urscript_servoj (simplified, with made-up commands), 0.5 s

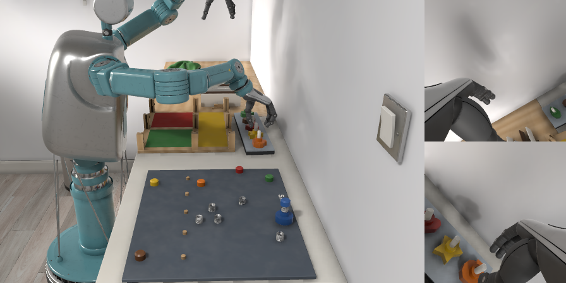R joints 118 61 -105 106 64 -62 58, 605 -311 102, 2 1 -100, 100 -9 2, 38, tips 15 20 124, 21 73 125, 4 73 125. L joints 128 12 -56 73 66 -115 51, 562 81 413, 0 0 -100, -100 0 0, 96, tips 15 12 123, 21 -106 124, 4 -106 125. Torso joints 183. Base. Camera 103 -1614 652, 23 88 -41, 97 -25 0
right: servoj([2.0614, 1.0630, -1.8293, 1.8470, 1.1236, -1.0828, 1.0185])
right: rq_move(154)
right: set_thumb([0.015, 0.020, 0.124])
right: set_index([0.021, 0.073, 0.125])
right: set_middle([0.004, 0.073, 0.125])
left: servoj([2.2313, 0.2121, -0.9711, 1.2709, 1.1554, -2.0036, 0.8960])
left: rq_move(0)
left: set_thumb([0.015, 0.012, 0.123])
left: set_index([0.021, -0.106, 0.124])
left: set_middle([0.004, -0.106, 0.125])
set_torso([0.183])
set_base([0.000, 0.000, 0.0000])

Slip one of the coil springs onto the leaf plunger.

right: servoj([2.0712, 1.0915, -1.8237, 1.8559, 1.1362, -1.0905, 0.9951])
set_base([0.000, 0.000, -0.0001])
